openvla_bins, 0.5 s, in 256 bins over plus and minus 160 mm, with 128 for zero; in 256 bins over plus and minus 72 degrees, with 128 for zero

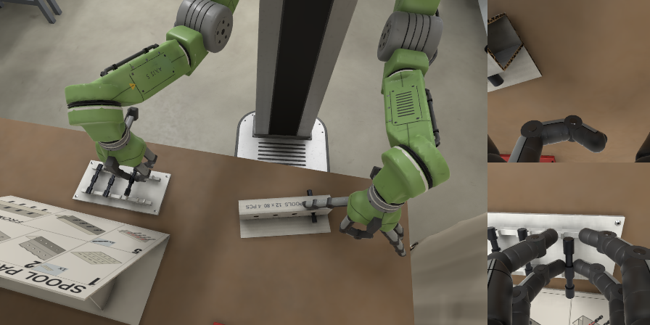R -258 18 702, -8 43 90, 98 18 0, 20, tips 19 -18 147, 18 18 146, -18 11 145, -18 -11 145. L 238 153 655, -9 58 81, 95 30 -11, 126, tips 18 99 131, 18 -111 121, -18 22 97, -18 103 128. Base. Camera 692, -1 -45 -89

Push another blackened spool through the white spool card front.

215 122 125 109 126 112 41 128 128 128 128 128 128 128 128 128 128 128 128 128 128 128 128 128 128 255 128 128 128 128 128 128 128 128 128 128 128 128 128 128 128
